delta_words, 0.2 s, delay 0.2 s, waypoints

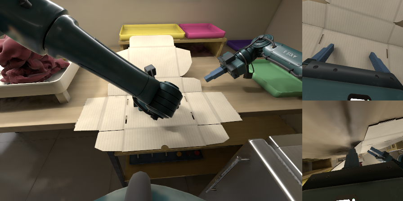R 237 302 475, -79 61 -7, 9 0 -100, 0. L 13 326 352, -6 69 72, 100 0 8, 110. Base. Head -4 42. Camera 344, 0 67 74, 100 0 0

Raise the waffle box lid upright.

R right 1 away 1 tipaway 0 open 1 L left 2 down 8 tipnear 1 B500500500
